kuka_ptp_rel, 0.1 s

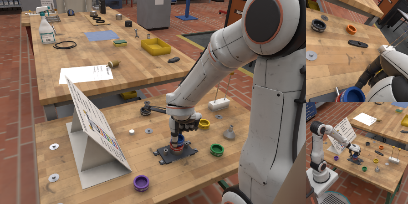R joints -1 7 138 -83 28 103, 524 -61 87, 0 0 -100, 76 -65 0, 33, tips 21 30 177, 22 103 178, 9 64 89, -14 61 80, -31 60 72. Torso joints 505. Base. Camera -100 295 725, 78 -30 -55, -34 -94 3

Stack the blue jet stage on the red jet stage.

PTP_REL {A1 0.02, A2 0.18, A3 0.06, A4 -0.51, A5 -0.07, A6 0.58}
GRIP(17.1)
